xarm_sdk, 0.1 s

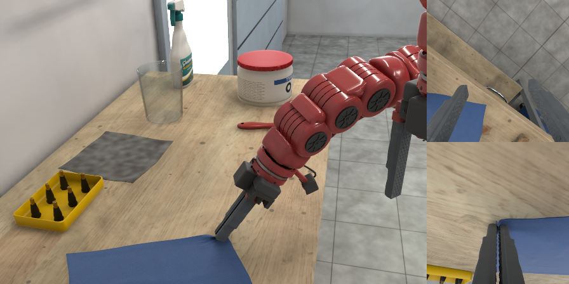R 798 -204 16, 51 -23 -83, 41 91 0, 3. L 706 97 221, 0 0 -100, 0 100 0, 80. Camera 1096 342 529, -41 -78 -47, -87 49 -4
right.set_servo_cartesian([797.7, -204.4, 15.9, -179.9, 34.3, 156.0])
right.set_gripper_position(30)
left.set_servo_cartesian([705.7, 97.2, 221.3, -180.0, -0.2, 180.0])
left.set_gripper_position(850)

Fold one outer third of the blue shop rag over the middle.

right.set_servo_cartesian([794.8, -219.6, 19.9, -180.4, 34.6, 161.2])
right.set_gripper_position(62)
left.set_servo_cartesian([706.5, 97.7, 220.9, -180.0, -0.1, 180.0])
